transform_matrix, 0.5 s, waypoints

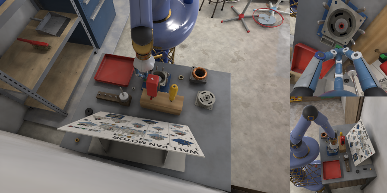R 380 19 86, 0 -1 -100, 100 1 0, 0, tips 0 -5 146, 5 3 146, -4 3 147. Base. Camera 760 140 688, -41 -14 -90, -23 97 -5
matrix: -0.012 1.000 -0.005 0.380 1.000 0.012 -0.007 0.019 -0.007 -0.005 -1.000 0.086; gripper: 0.000; thumb: 0.000 -0.005 0.146; index: 0.005 0.003 0.146; middle: -0.004 0.003 0.147
base: 0.000 0.000 0.000

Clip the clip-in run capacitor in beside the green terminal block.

matrix: -0.013 1.000 -0.005 0.380 1.000 0.013 -0.008 0.020 -0.008 -0.005 -1.000 0.104; gripper: 0.049; thumb: 0.000 0.025 0.123; index: -0.030 -0.017 0.110; middle: 0.032 -0.018 0.109
